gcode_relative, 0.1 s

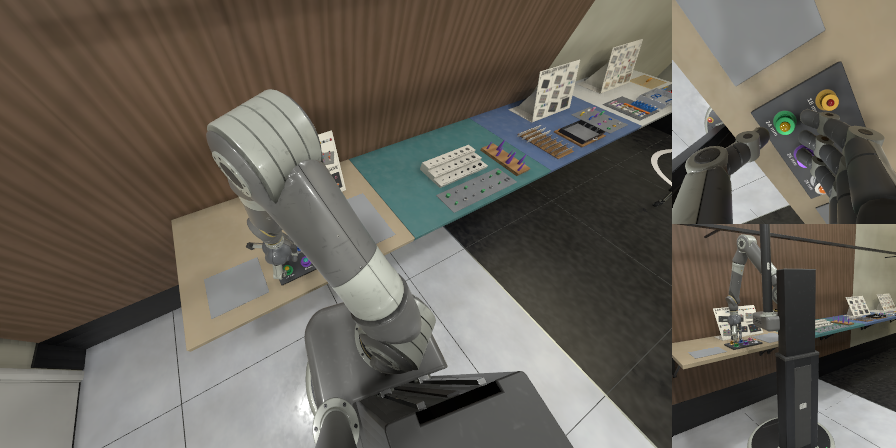R 416 223 78, 0 0 -100, 93 -36 1, 38, tips 0 -32 176, 30 29 178, 0 30 178, -30 30 178. Base. Camera 10 137 871, 55 -16 -82, -28 -96 0

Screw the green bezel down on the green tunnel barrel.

G91 G1 X0.0 Y0.0 Z0.0 A0.1 B0.1 C3.6 S38.1
